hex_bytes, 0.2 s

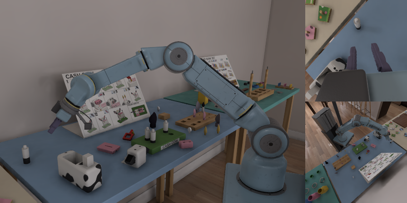R -343 338 829, -61 78 -15, -24 0 97, 34. Base. Camera 461, 0 27 96, 100 -2 0

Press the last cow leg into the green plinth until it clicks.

9107F09C785080677888A800800800
